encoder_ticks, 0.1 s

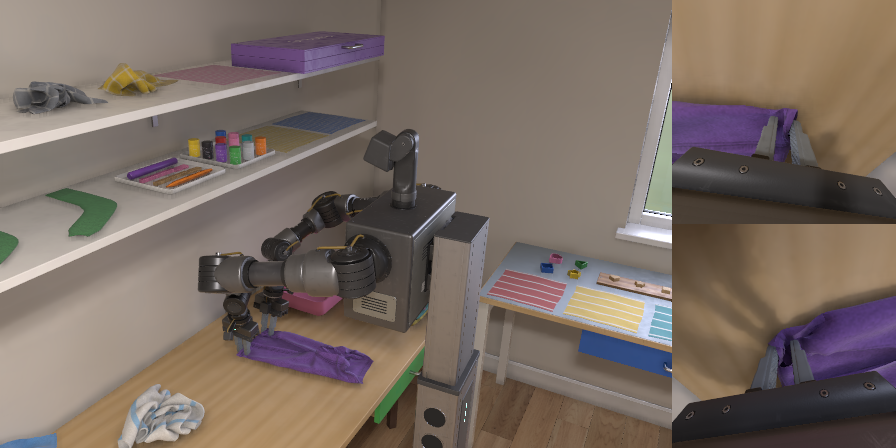R joints 75 13 -108 80 -55 -10 67, 533 -69 19, 7 18 -98, -100 3 -7, 19. L joints 79 9 -117 78 -49 -4 67, 540 62 18, 6 -18 -98, 100 -4 7, 19. Torso joints 775. Base. Camera -472 1421 1152, 42 -82 -38, -89 -46 2
2904,2193,815,2954,1421,1935,2808,19,2952,2153,714,2931,1491,2004,2806,19,775,0,0,2048

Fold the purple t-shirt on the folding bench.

2901,2193,814,2955,1423,1932,2808,12,2949,2155,713,2936,1493,1998,2807,13,775,0,0,2048
